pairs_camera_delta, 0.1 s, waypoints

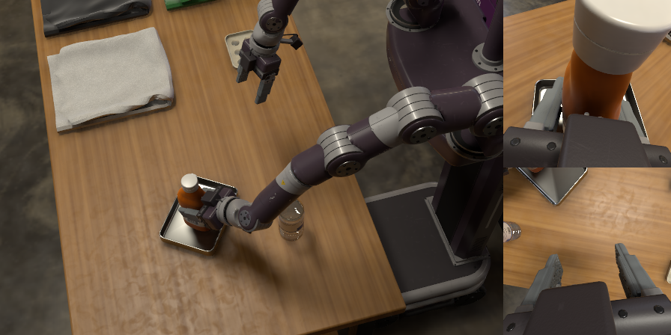R 0 -195 1764, -21 65 73, -57 -69 45, 70. L -147 87 1795, -70 -11 70, 53 -73 42, 55. Camera 1668, -5 -53 -85

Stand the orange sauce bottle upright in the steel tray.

R: position x=+1 y=-1 z=+0 | L: position x=+1 y=+2 z=+5 rotation rx=+0.0 ry=-0.3 rz=-0.1 grip=-7
